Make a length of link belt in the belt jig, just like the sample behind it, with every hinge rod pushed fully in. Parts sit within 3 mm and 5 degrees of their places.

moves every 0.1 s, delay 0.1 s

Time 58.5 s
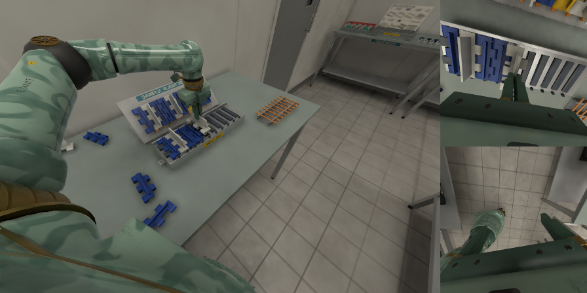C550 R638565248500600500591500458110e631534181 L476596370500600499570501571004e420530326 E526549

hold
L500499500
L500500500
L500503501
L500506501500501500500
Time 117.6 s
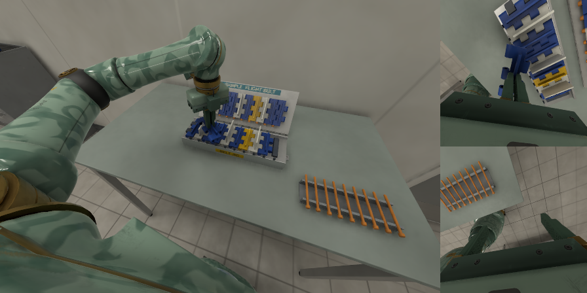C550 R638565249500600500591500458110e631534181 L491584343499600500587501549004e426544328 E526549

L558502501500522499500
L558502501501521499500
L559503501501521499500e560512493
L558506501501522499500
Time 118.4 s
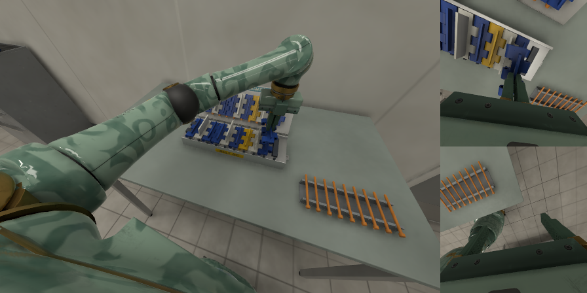C550 R638565248500600500591500458110e631534181 L545589345499600499598501481004e479551323 E526549

L518533501501507499500
L506526502
L500515502
L498506501
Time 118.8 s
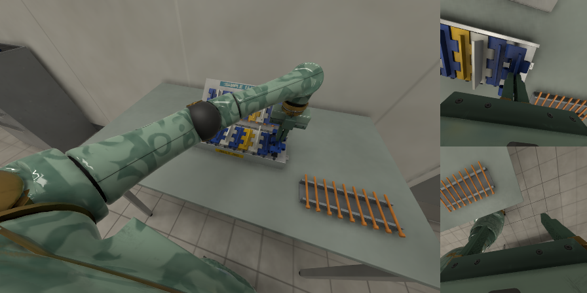C550 R638565248500600500591500458110e631534181 L554602345499600499595501469004e489557316 E526549

hold
hold
hold
hold
hold
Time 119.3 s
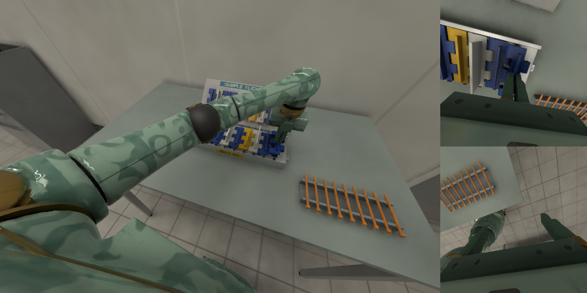C550 R638565248500600500591500458110e631534181 L554604345500600500595500470004e489558316 E526549

L499499500
hold
L499499500
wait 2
L500504500
L500508501500501500500
L500506501
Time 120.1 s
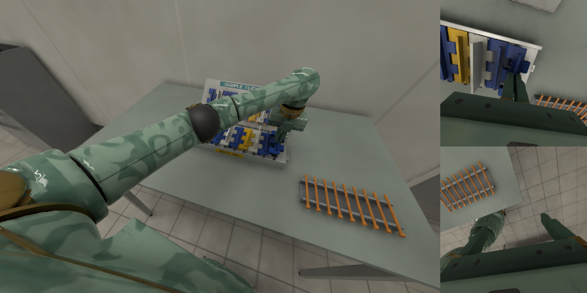C550 R638565248500600500591500458110e631534181 L554605346500600500595500470004e489558316 E526549

hold
hold
hold
hold
L500506499
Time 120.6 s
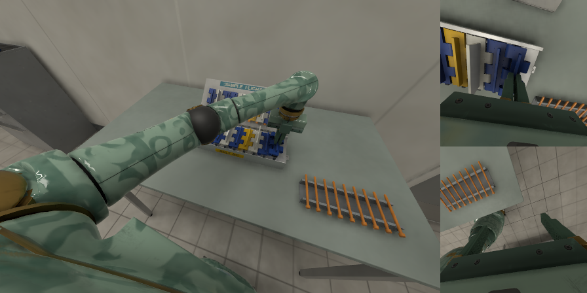C550 R638565248500600500591500458110e631534181 L554606346500600500595500469004e489559316 E526549

L500511499500499500500
L499508499
hold
hold
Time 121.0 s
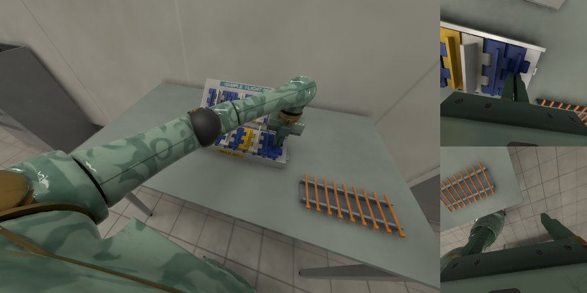C550 R638565248500600500591500458110e631534181 L554609346500600500595500470004e489561315 E526549

L500501500500500500524
hold
hold
hold
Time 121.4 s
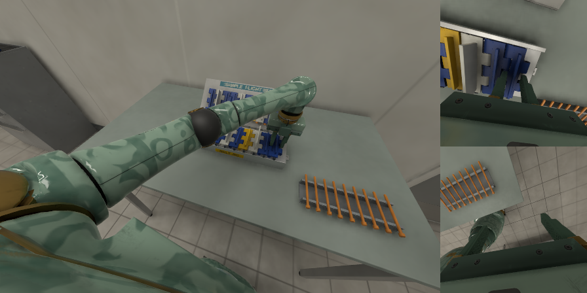C550 R638565248500600500591500458110e631534181 L554610346499600500595500470028e490560315 E526549

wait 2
L499489500
L499476500
L499466499
L499460499
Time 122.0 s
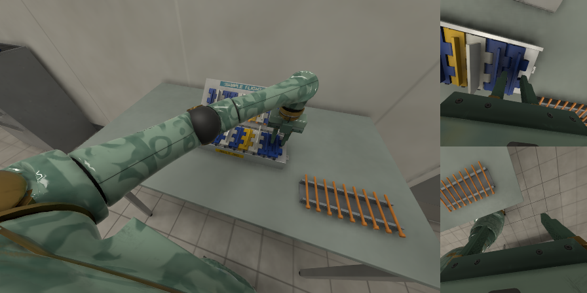C550 R638565248500600500591500458110e631534181 L554606346500600500595500470028e489558316 E526549

L500457499
L500458499500500500500
L499465499
L499473500
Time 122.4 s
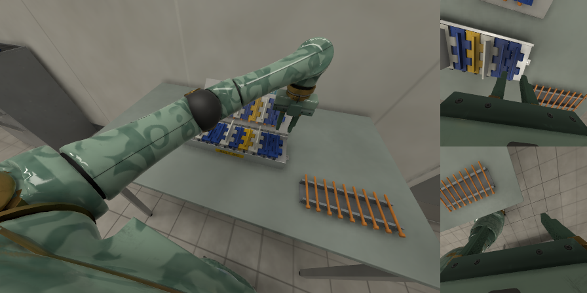C550 R638565248500600500591500458110e631534181 L554587346500600500595500470028e490549317 E526549

L500485500
hold
hold
hold
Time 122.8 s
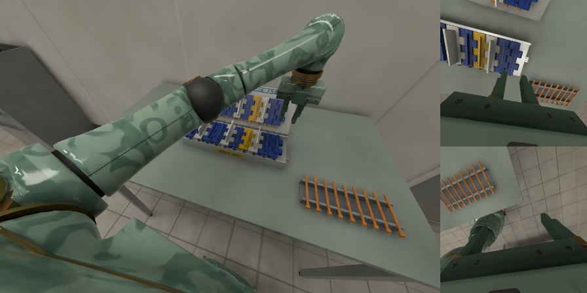C550 R638565248500600500591500458110e631534181 L554580346500600500595500470028e491544317 E526549

L499499499
hold
B496504502
B488512506
B479520510
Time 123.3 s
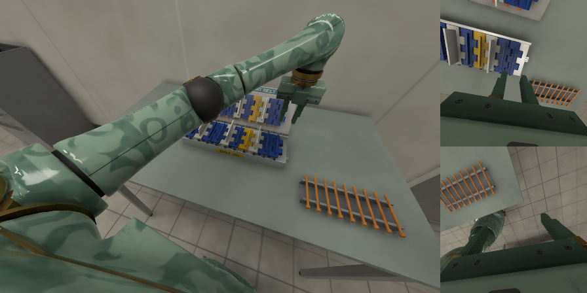C550 R638565248500600500591500458110e630534181 L554580346500600500595500470028e490544317 E526549

B472527514
B467532517
B463535518
B461538519
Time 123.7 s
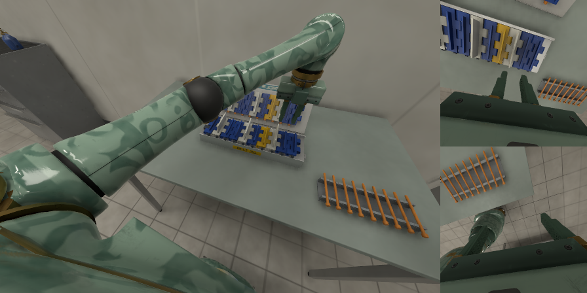C550 R638565248500600500591500458110e631534181 L554579346500600500595500470028e491544317 E526549

B462537519
B464534518
B469530515
B476524511
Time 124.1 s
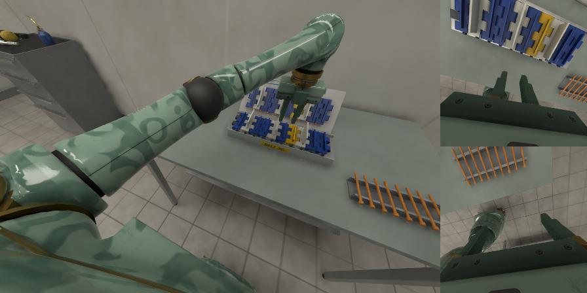C550 R638564248500600500591500458110e632534181 L554579346500600500595500470028e491544317 E526549

B483517508
B491508505
hold
hold
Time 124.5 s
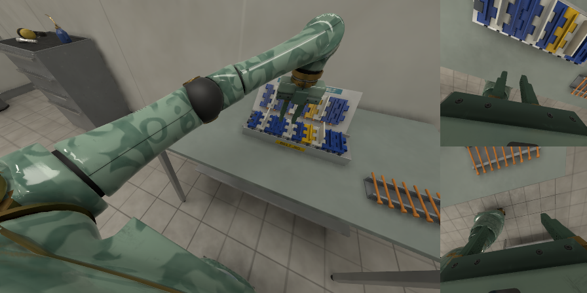C550 R638564248500600500591500458110e632534181 L554579346500600500595500470028e492544318 E526549

hold
hold
hold
hold
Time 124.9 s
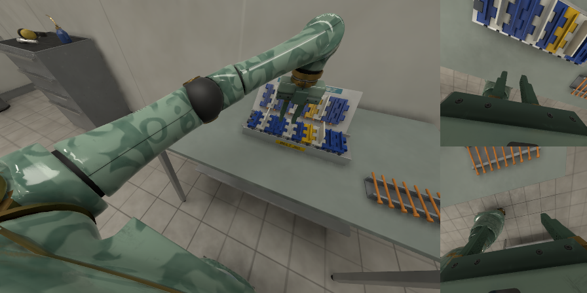C550 R638565248500600500591500458110e631534181 L554579346500600500595500470028e491544317 E526549

hold
E488500
E461498
E427495
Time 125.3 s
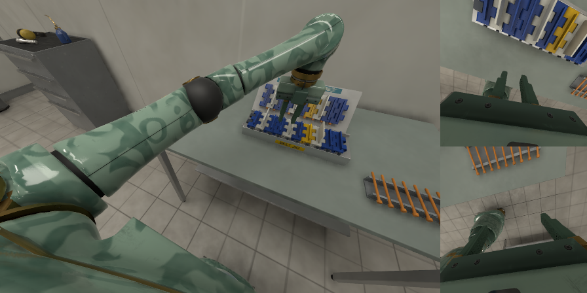C550 R638565250500600500591500458110e632534182 L553579346500600500596500471028e490544317 E525549

E400492
E388491
E396492
E423494
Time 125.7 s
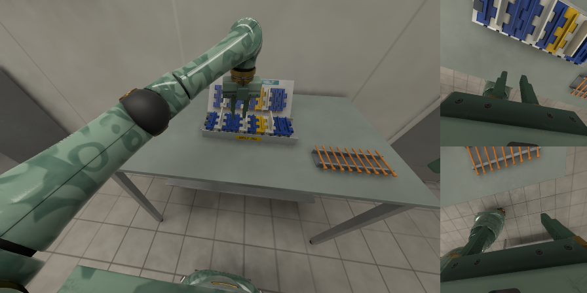C548 R621565297500600500600500494110e640535232 L507580356500600500600500508028e458544306 E504547

hold
hold
hold
hold
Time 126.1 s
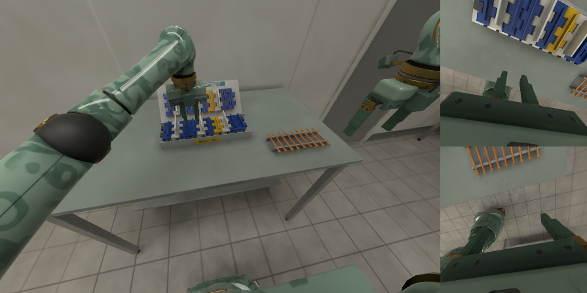C547 R599566326500600500598500520110e634535268 L473580353500600500594500533028e440545292 E489546

hold
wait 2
R491507506504500501460 L488494499499489499540
R482516513509500502460 L476488498497478499540
R473523519513500502460 L468484497496471498540
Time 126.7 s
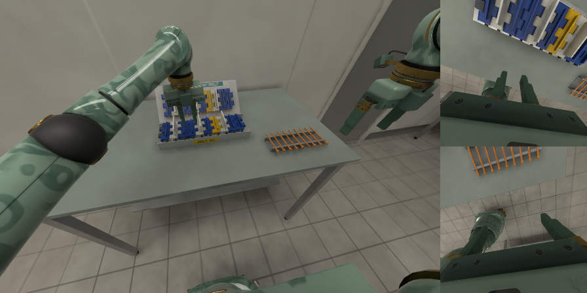C547 R597567327499600502598500521102e633536269 L471580353501600499592500540042e437544292 E489546

R467528523515500503460 L466483497496467497540
R464530524517499504460 L465482497496467497528
R463531525518499504478 L464482498496466496500
R463531526518500504500 L465482498497466496500
